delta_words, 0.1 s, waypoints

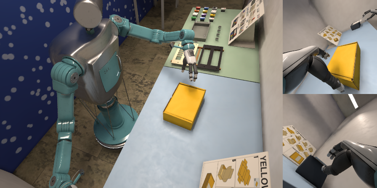R -274 730 71, 80 29 -53, 24 -96 -16, 36, tips 15 21 124, 21 72 126, 4 72 125. L 193 655 692, -10 95 -29, -26 26 93, 96, tips 16 13 123, 21 -104 125, 4 -107 125. Base. Camera 1590, -8 75 65, 99 11 0

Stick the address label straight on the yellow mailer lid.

R right 1 down 2 near 3 tipleft 1 close 1t500500499i500500500m500499500 L left 1t499501500i500499500m500500500 B499500500
